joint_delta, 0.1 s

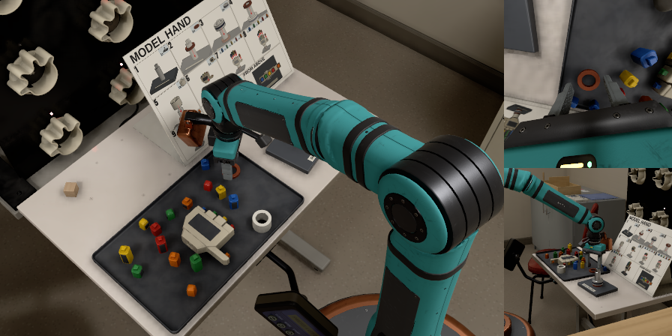R joints 28 2 121 0 58 -43, 549 -262 34, 0 0 -100, -26 97 0, 56. Camera 155 405 1089, 26 -52 -81, -90 -44 -1

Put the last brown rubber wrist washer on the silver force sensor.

R500504505500491500510
